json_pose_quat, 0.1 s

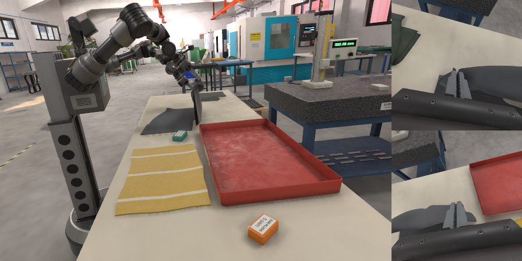R 635 -221 273, 66 -10 -74, -15 -99 0, 3. L 689 137 144, 66 -10 -74, -15 -99 0, 5. Base. Camera 324 -1432 444, 21 91 -35, 97 -25 -7
{"right": {"position": [0.635, -0.221, 0.273], "rotation": [0.027, 0.931, -0.071, 0.357], "gripper": 0.003}, "left": {"position": [0.689, 0.137, 0.144], "rotation": [0.027, 0.931, -0.071, 0.357], "gripper": 0.005}, "base": [0.000, 0.000, 0.000]}

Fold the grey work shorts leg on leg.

{"right": {"gripper": 0.002}, "left": {"position": [0.689, 0.137, 0.143], "gripper": 0.000}, "base": [-0.054, 0.000, -0.001]}
